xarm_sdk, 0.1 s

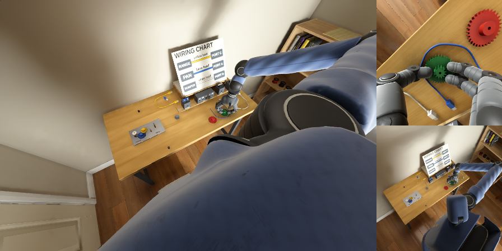R 392 -663 9, 2 2 -100, 81 59 3, 29, tips 0 -26 158, 15 25 160, -15 25 160. Base. Camera 105 -55 793, 41 -34 -85, -65 -76 0
arm.set_servo_cartesian([391.5, -663.3, 9.3, 178.6, -0.2, 126.3])
arm.set_gripper_position(160)
arm.move_thumb(0.0, -26.3, 158.0)
arm.move_index(15.2, 25.2, 160.3)
arm.move_middle(-15.2, 24.8, 160.2)
base.move(0.0, 0.0, 0.0)

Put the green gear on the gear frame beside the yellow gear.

arm.set_servo_cartesian([391.3, -663.3, 8.9, 178.5, -0.2, 126.3])
arm.set_gripper_position(116)
arm.move_thumb(0.0, -21.3, 159.1)
arm.move_index(15.2, 20.7, 160.3)
arm.move_middle(-15.2, 20.3, 160.2)
base.move(-0.2, 0.0, 0.0)
